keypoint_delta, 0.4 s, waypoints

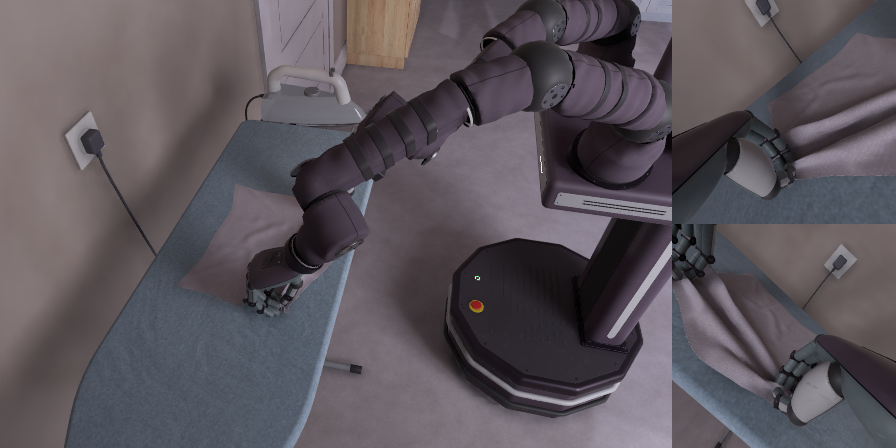R -13 731 771, 1 100 0, -100 1 8, 0, tips 17 41 135, 20 54 138, 4 57 138, -12 57 136, -27 59 121. L -103 728 538, 1 100 0, 97 -1 -22, 0, tips 15 -39 138, 21 -51 140, 4 -48 140, -12 -44 136, -27 -47 121. Camera 1622, -1 71 71, 100 1 0

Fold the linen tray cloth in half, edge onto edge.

R501504501508500499493501500t499491504i501500502m500499500r500496500l500496500 L501500500498500500498500500t503472487i497519491m500508496r500499500l500499500
